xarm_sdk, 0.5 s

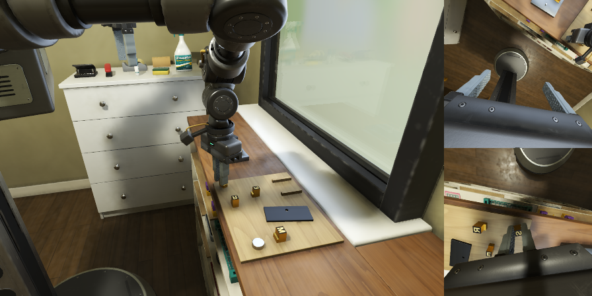R 456 -270 38, 0 0 -100, -12 99 0, 15. L 315 -35 323, 0 0 -100, 0 -100 0, 110. Camera 172 -784 424, 44 78 -45, 87 -50 -2
right.set_servo_cartesian([456.3, -269.9, 38.2, -179.9, 0.0, -173.1])
right.set_gripper_position(116)
left.set_servo_cartesian([315.0, -35.1, 323.2, -180.0, 0.0, 0.0])
left.set_gripper_position(850)

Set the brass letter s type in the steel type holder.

right.set_servo_cartesian([476.0, -243.9, 90.2, -180.0, 0.1, -180.9])
right.set_gripper_position(64)
left.set_servo_cartesian([314.8, -34.9, 323.3, -180.0, 0.0, 0.0])
